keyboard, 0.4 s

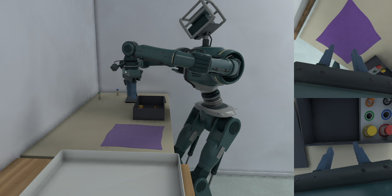R -79 343 1444, 31 95 3, 10 0 -100, 52. L -72 239 981, 0 100 0, -41 0 91, 45. Base. Camera 1284, 0 25 97, 100 0 0

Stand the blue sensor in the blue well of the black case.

R> a36 r2 w88 q18 j2
